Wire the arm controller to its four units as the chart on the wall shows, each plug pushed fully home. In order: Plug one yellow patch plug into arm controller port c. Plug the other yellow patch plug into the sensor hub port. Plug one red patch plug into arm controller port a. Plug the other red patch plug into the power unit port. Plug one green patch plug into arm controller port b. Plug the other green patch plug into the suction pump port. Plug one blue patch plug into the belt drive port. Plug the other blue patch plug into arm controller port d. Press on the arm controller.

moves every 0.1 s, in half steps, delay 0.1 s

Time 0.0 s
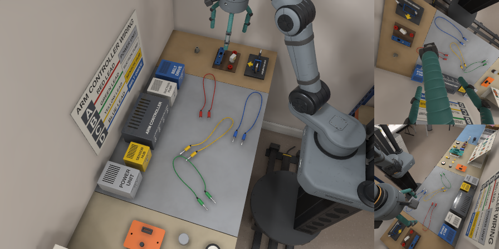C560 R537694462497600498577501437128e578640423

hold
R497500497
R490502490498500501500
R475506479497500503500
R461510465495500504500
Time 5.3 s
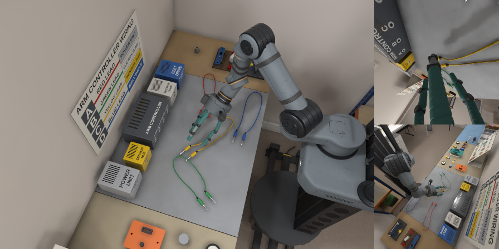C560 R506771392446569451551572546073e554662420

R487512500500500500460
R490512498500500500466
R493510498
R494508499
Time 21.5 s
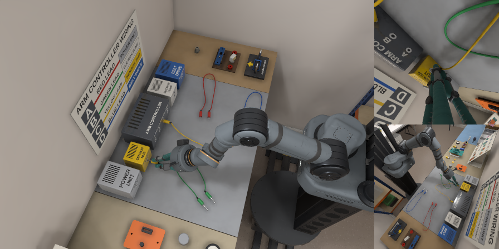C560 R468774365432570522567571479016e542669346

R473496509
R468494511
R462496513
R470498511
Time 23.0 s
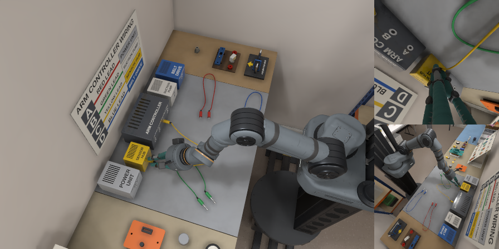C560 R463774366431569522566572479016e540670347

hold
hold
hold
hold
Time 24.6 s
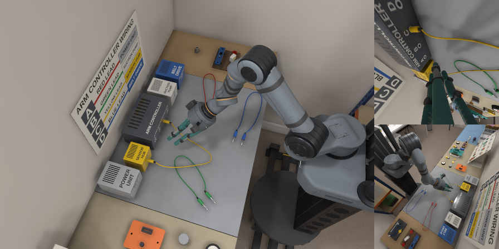C560 R486765390435573478568569525026e549656390

R538504570500452497500
R538504570500454497500
R538502570500454497500
R539502571500454497500
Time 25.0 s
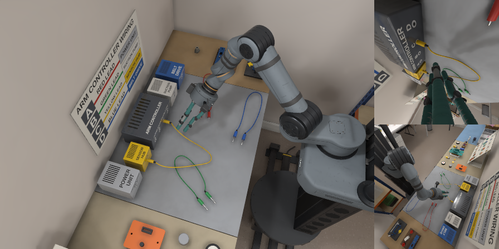C560 R493765405448574458557567548026e552658414

R539502571503454497500
R538502570503454497500
R537504568503456497500
R538506570503456500500
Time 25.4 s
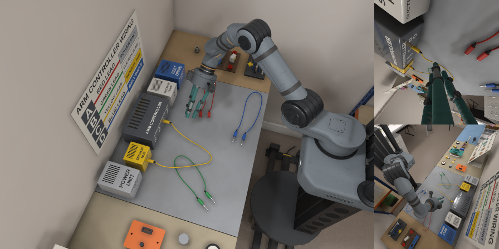C560 R501765421468576444538565566026e553666430

R538510570503456500500
R537516568503456500500
R534526558503462500500
R527534543503470500500
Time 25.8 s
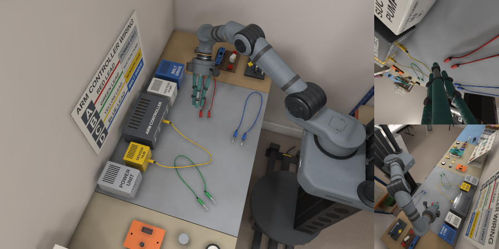C560 R510768436489578438514563577026e553681442

R515536522501482502500
R504534505501492502500
R499520498
hold
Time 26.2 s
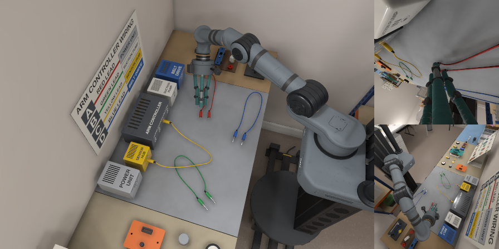C560 R513775440496578438505562578026e553695446

hold
R500500500
hold
hold
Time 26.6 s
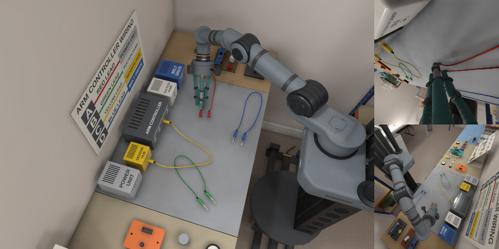C560 R513776440496579438505562578026e553695446

hold
R502510486496500501500
R501520473493500501500
R500524474
R499522483
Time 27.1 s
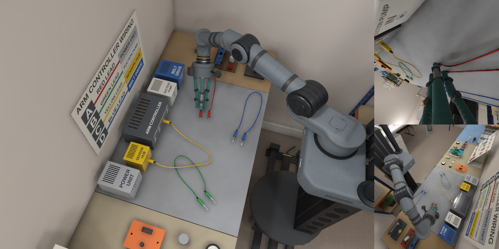C560 R513778437496577436505564577026e553696446

R500518490
R500512497500500500482
R500506500
R500502500
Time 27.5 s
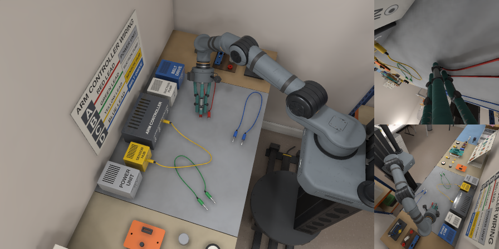C560 R513782434496576436505564576025e552697445

R499502498
hold
hold
hold
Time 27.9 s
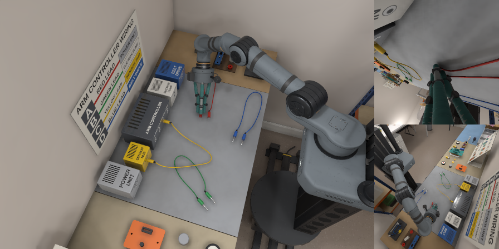C560 R513782434496576436505564576017e552697445

hold
hold
hold
hold
R500482500
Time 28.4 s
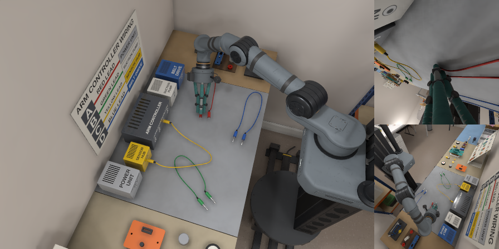C560 R513782434496576436505564576016e552697445

R497462497500504500500
R489450486500516500500
R482450471498530501500e506418475
R476460460500540500500
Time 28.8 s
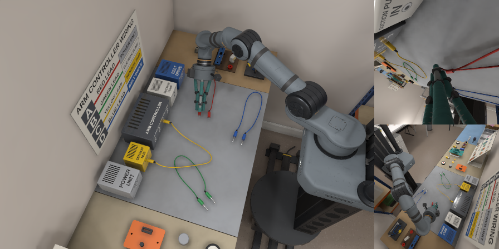C560 R511774432490577436511564576016e552688444

R471472454499546498500
R468482454499548498500
R468486454500548500500
R468490451500548500500
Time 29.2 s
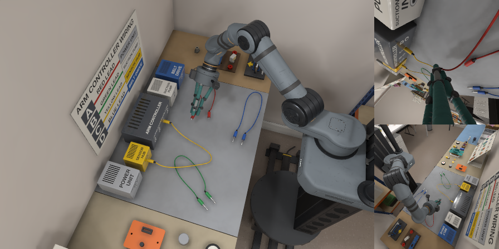C560 R505769423468576444537565567016e554671435

R468492451499550498500
R470494453499550498500
R468496454499548498500
R468496454500548500500
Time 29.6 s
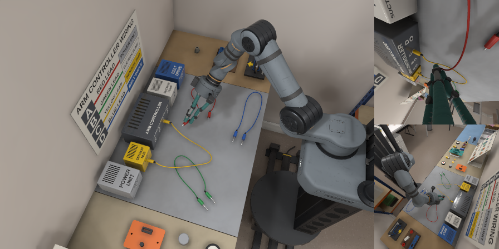C560 R498767412449576460560565547016e555660422

R468498454502548499500
R469498455502550499500
R469498455502550499500
R468500457500550500500
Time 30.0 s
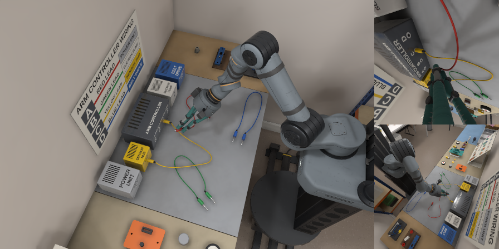C560 R492767402438576481573564522016e553655404

R465504459500550500500e491504384
R463508463502550499500e488512384
R461510465504550499500e484518384
R457516473503544500500e482528401
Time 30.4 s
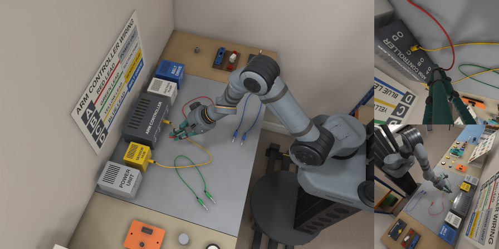C560 R485768392436577505577564494016e550656381

R457520478503536500500
R463524489501522502500
R471522495501508502500
R481512502
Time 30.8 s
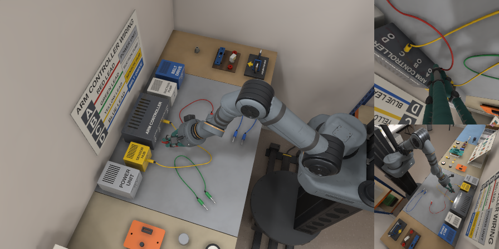C560 R477773388439577519574564477016e546662365

R491502502
hold
hold
hold
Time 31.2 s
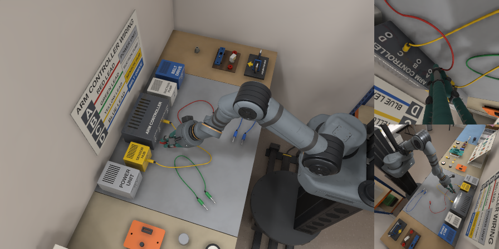C560 R475774388439577519573564478016e545664365

hold
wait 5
R494502502500502500500
R490502503
R487500506500502500500
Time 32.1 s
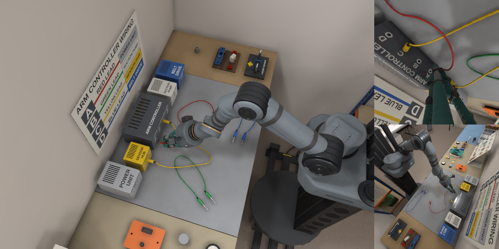C560 R475774388439577519573564477016e544665364

R487500506
R484500505
R479498506
R475496507
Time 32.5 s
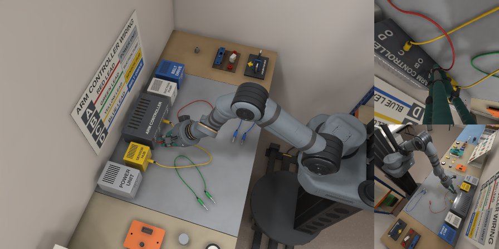C560 R472774389439577520573564476016e543666365

R472496510
R473496509
hold
R491498502
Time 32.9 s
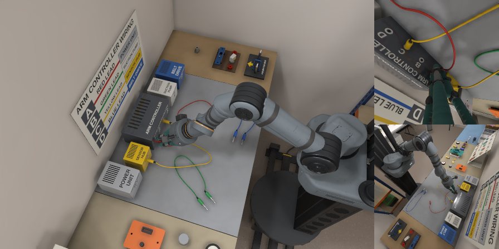C560 R470774390441578519574562476016e542666365

R500500500
R502500499
hold
R503500500
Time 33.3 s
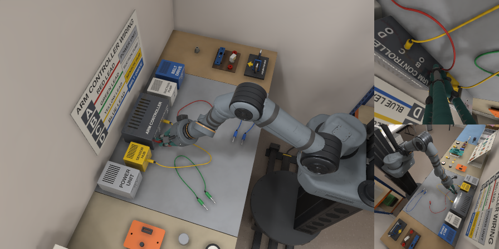C560 R470774390439577520573564476016e542666365

hold
hold
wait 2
R502500499500500500510
hold
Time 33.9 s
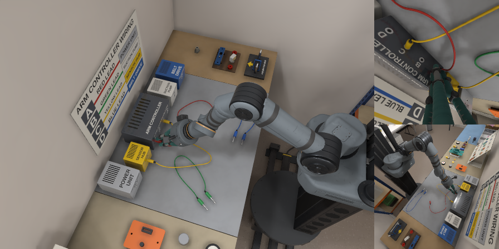C560 R470774390439577520573564477016e542666365

hold
R500500500
hold
hold
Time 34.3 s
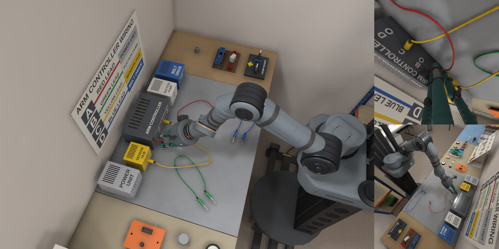C560 R471774389439577520573564477026e542666365

R510484497
R523470494500498500500
R537464498500484500500
R545466508499470498500
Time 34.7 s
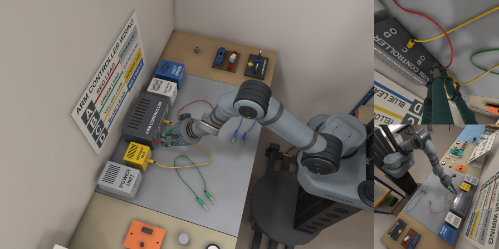C560 R474770388438576518573565479026e545663364

R545476520499458498500
R541486526499450498500
R541494529497448500500
R542496530497448500500
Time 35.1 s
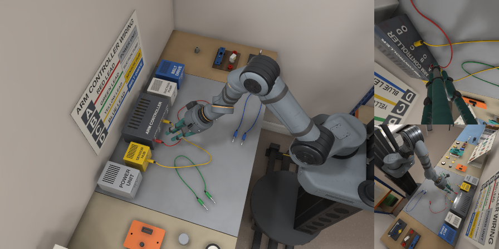C560 R484765394436577499577564504026e550654379

R542498533496448498500
R542500536496446498500
R540502537497446500500
R541502539497448500500
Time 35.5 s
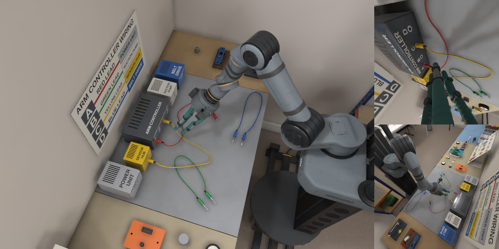C560 R492764401442577475570563532026e552653402

R541502539497448500500
R541502539500448500500
R543504540500450500500
R541502539500450500500
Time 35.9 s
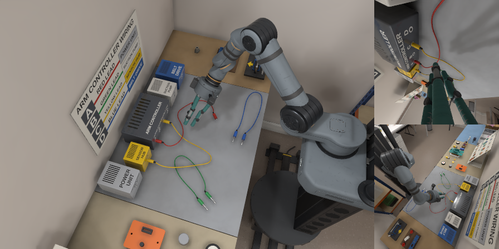C560 R501765410456577454553563557026e554656420

R540502540500450500500
R541504541500450500500
R541504541500450500500
R540504540500450500500
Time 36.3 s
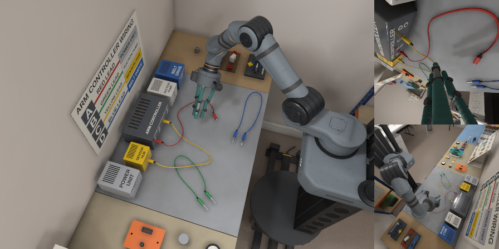C560 R510765419477578441527563573026e555664432

R540506540500450500500
R538510541500450500500
R538514541500452500500
R537518540500452500500
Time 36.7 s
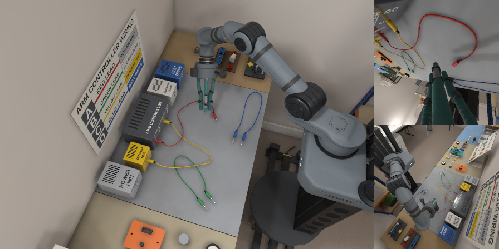C560 R518767428502578437498563578026e552676439

R533524535501456502500
R528530531501464502500
R519534521500478500500
R509532511500490500500
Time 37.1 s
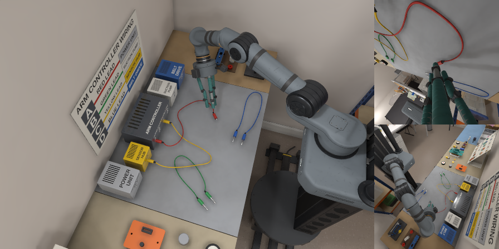C560 R525772436520578441475563574026e550690442

R503518503
R500506500
hold
R498500501
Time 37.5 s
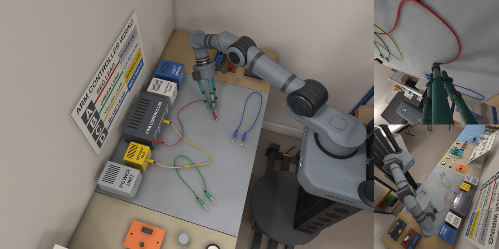C560 R526776437522578441473563573026e550696443

hold
hold
hold
R504510489490500498500
R510520477482498494500
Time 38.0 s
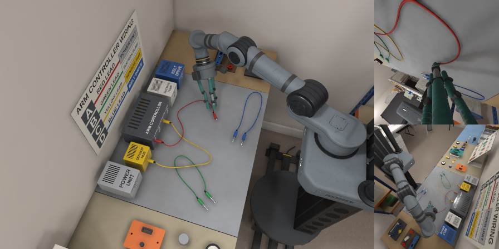C560 R526776437522578441473563573026e550696443

R511526478
R506524482496500498500
R503516487
R501512494500500500482
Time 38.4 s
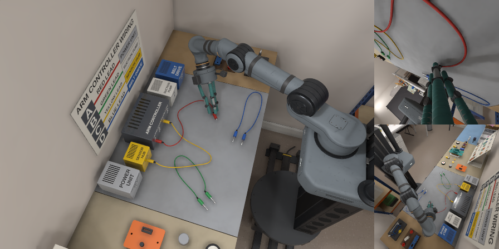C560 R528781432524572435475569568026e550705443

R500508500
R500504500
hold
hold
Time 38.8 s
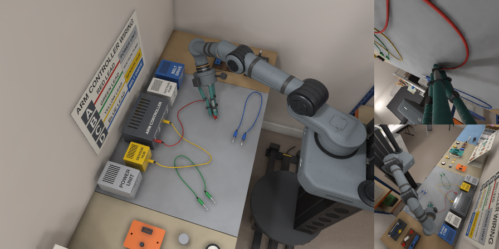C560 R528782432525572435475569568017e550706443

hold
hold
hold
hold
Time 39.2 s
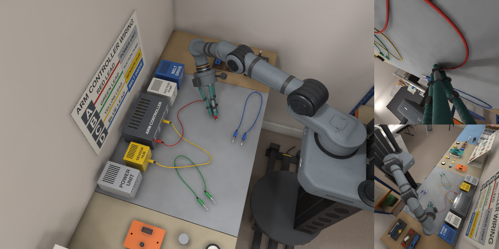C560 R528782432525572435475569568016e550706443

hold
hold
R500480500
R497458497500504500500
R485448478500516500500
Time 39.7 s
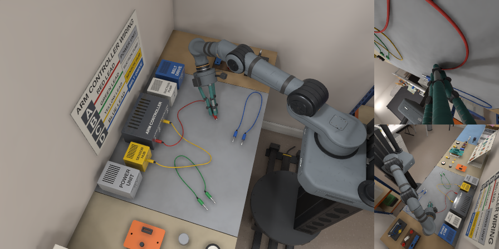C560 R528781432524572435475569568016e550704443

R475448456498528501500
R465458441500536500500
R456472433499544498500
R451484426497546500500e500434462
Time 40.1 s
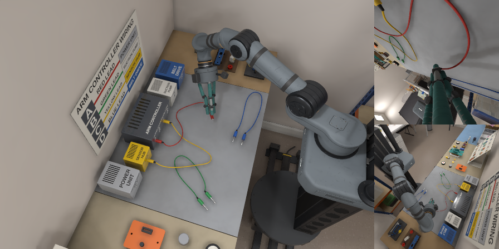C560 R523770424511573432488569572016e550684440

R451490426498548501500
R450494425500548500500
R451496426500546500500
R451496429499546498500
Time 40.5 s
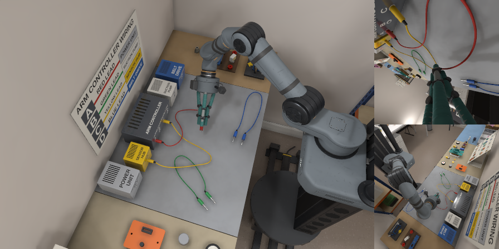C560 R512768407486572432514569571016e550669431

R451496429499546498500
R451498426500546500500
R452498428500546500500
R452496431500546500500
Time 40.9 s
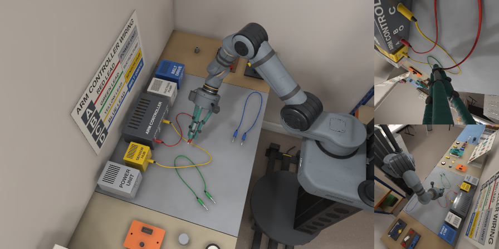C560 R503767393466572440535569563016e548661419

R452498431500546500500
R452498431500548500500
R452498431500548500500
R452498431502546499500
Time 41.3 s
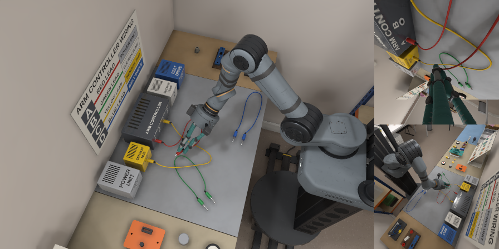C560 R493767377447572455555569546016e544657399

R453498432503548500500e490496364
R452496434501548502500e500500359
R450496432501548502500
R449498433503548500500
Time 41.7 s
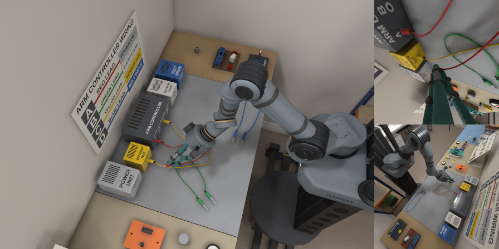C560 R482767360434573479569569521016e542656372

R447498435504548502500
R447502437503548503500
R447508440503548503500
R444516450501540502500
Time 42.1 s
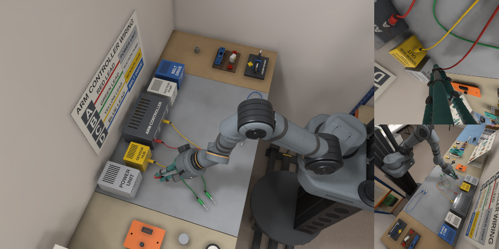C560 R472767346432573504573569495016e543658343

R446524461501532502500
R455528480501520502500
R467526494
R479512499
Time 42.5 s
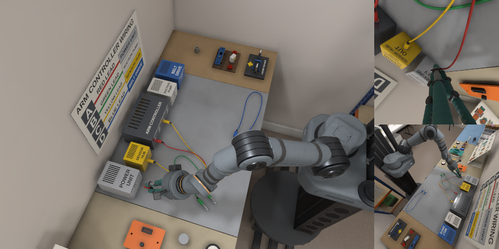C560 R462773337435573521570568478016e540668327

R490502500500500503500
hold
hold
hold
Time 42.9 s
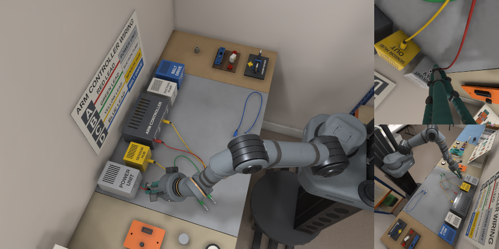C560 R460775337434572521569569478016e539671327

hold
hold
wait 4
R496498501500502500500
R491498502500504500500
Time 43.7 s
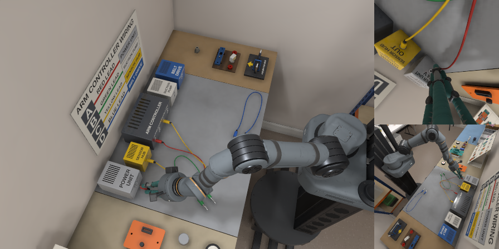C560 R459774337434572521569569478016e538671327

R491500502
R490500503500502500500
R485498504
R482496507
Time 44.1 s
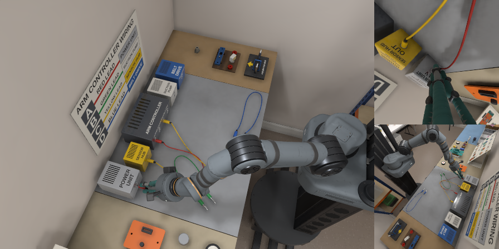C560 R457774337435572523568569476016e538672327

R476496509
R472496510
R473496509
hold
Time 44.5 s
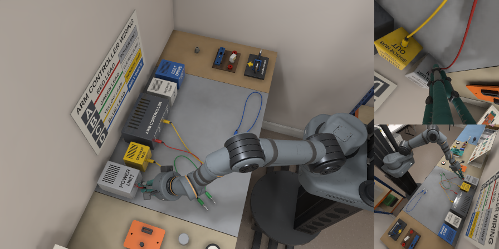C560 R455774338436574522570568476016e536672328

R493498503
R500500500
R502500499
R503500500
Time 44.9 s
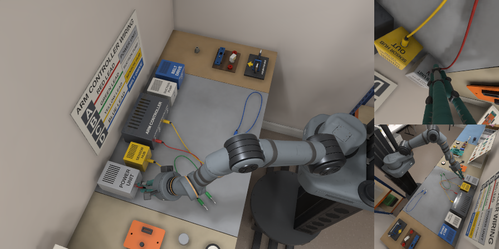C560 R455774338435572523568569476016e536672328

hold
hold
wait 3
R502500499500500500510
hold
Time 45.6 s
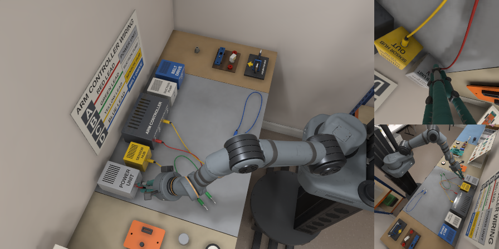C560 R455774338435572523568569476016e537672328

hold
hold
hold
hold
R515484496
